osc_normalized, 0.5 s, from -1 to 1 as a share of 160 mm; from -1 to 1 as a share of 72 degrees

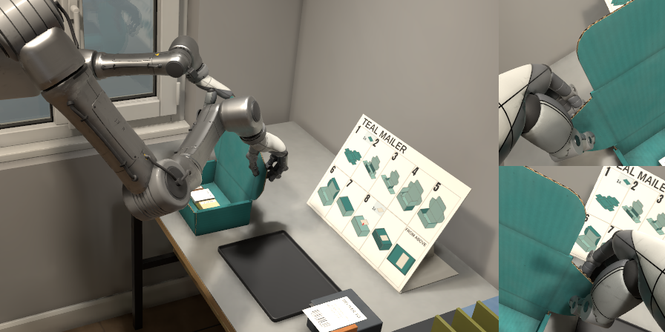R 652 -63 917, -6 20 -98, 100 0 -6, 11, tips 17 39 132, 24 66 134, 6 67 135, -11 70 131. L 649 212 918, -8 -21 -97, -99 10 6, 14, tips 16 -37 133, 24 -66 134, 7 -68 135, -11 -69 131. Base. Camera -51 -1369 1775, 40 77 -50, 91 -42 8

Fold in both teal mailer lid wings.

[0.000, 0.000, 0.000, 0.000, 0.000, 0.000, 0.80, -0.001, -0.052, 0.027, 0.007, 0.016, 0.013, 0.000, -0.008, 0.008, 0.000, -0.024, 0.000, 0.000, 0.000, 0.000, 0.000, 0.000, 0.000, 0.79, 0.001, 0.000, 0.007, 0.002, 0.010, 0.006, -0.002, 0.008, 0.001, 0.000, 0.035, 0.000, 0.000, 0.000, 0.000]
